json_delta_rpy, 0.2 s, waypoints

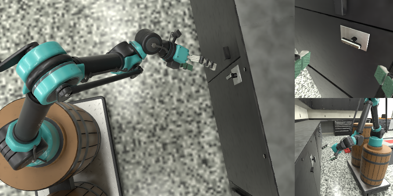R 360 -695 799, -39 -73 -56, -23 -51 83, 116. Camera 173 -462 1987, 10 -1 -100, -19 -98 -1

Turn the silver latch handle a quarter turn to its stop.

{"done": true}
